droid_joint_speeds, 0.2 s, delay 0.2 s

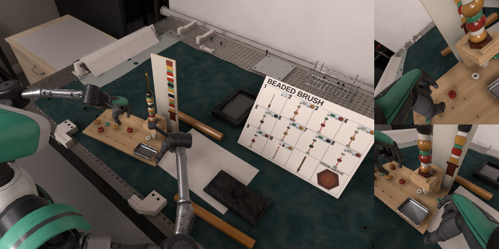R joints 74 44 -55 99 -99 71 -149, 550 -76 859, -33 33 -88, 89 42 -18, 49, tips 15 1 126, 15 87 121, 6 43 74, -10 40 66, -21 39 59. L joints 93 52 -75 117 52 -86 70, 555 154 887, 0 0 -100, -99 -13 0, 23, tips 15 -21 124, 15 -73 125, 6 -44 75, -10 -41 66, -22 -39 60. Torso joints 157. Base. Camera 116 -598 1706, 52 47 -72, 66 -75 -1

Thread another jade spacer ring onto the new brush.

[0.11, -0.12, -0.14, 0.04, -0.44, -0.03, 0.18, 0.67, 0.001, 0.044, -0.056, 0.000, -0.016, 0.002, 0.000, 0.000, 0.000, 0.000, 0.000, 0.000, 0.000, 0.000, 0.000, 0.00, 0.00, 0.00, 0.00, 0.00, 0.00, 0.00, 0.76, 0.000, 0.000, 0.000, 0.000, 0.000, 0.000, 0.000, 0.000, 0.000, 0.000, 0.000, 0.000, 0.000, 0.000, 0.000, 0.000, 0.000, 0.000, 0.00]
